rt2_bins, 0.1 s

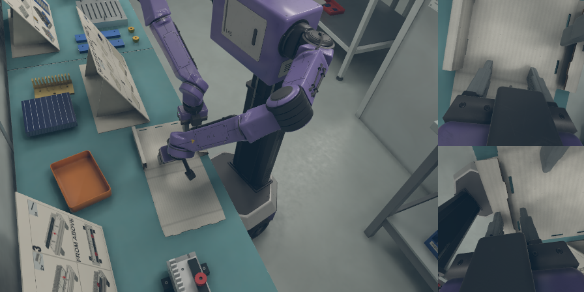R 345 44 883, 0 0 -100, 96 -29 0, 33. L 463 91 870, -12 -49 -86, -97 25 0, 66. Base. Camera 877 742 1820, -46 -47 -75, -78 61 10

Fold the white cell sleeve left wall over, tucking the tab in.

0 128 128 128 128 128 128 165 128 128 128 128 128 128 76 128 128 128
